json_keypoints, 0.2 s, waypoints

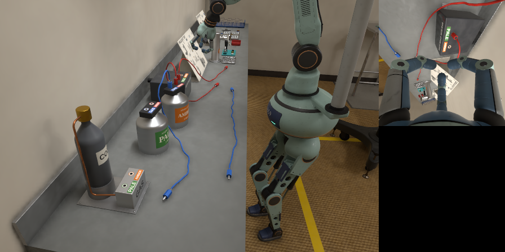R 429 -250 1135, 22 -38 -90, 66 -62 42, 25, tips 0 -20 133, 18 10 133, -18 10 132. Base. Camera 687 1077 1516, -13 -84 -53, -99 15 1
{"arm": {"points": [402.2, -204.9, 1243.0, 413.9, -236.5, 1125.7, 443.7, -264.2, 1144.7], "thumb": [0.0, -20.2, 132.5], "index": [17.9, 10.1, 132.8], "middle": [-18.0, 10.1, 132.5]}, "base": [0.0, 0.0, 0.000]}

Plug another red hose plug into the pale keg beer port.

{"arm": {"points": [362.4, -247.0, 1223.8, 373.0, -296.0, 1112.6, 407.5, -315.1, 1133.1], "index": [17.8, 10.0, 132.8], "middle": [-17.9, 10.1, 132.6]}}
